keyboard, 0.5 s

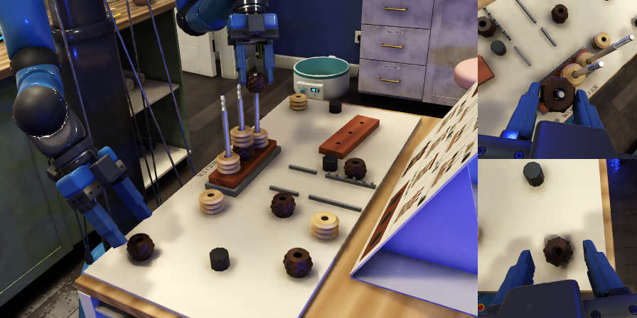R -210 491 655, 50 84 -22, -40 0 -92, 62. L 7 374 959, 1 84 -55, -98 -10 -17, 43. Base. Camera 559, -4 50 86, 100 7 0

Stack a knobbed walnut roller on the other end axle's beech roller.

R> d1 f18 w1 L> a3 f7 s1 l2 x10
